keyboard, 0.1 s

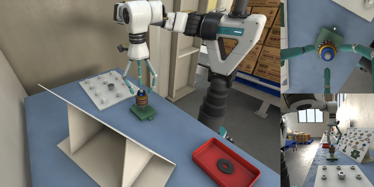R -18 355 551, 0 100 0, 86 0 52, 65, tips 0 -38 199, 33 19 199, -34 19 199. Base. Camera 490, -3 57 82, 100 6 0

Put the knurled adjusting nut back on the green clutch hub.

> a10 r6 w11 q1 z2
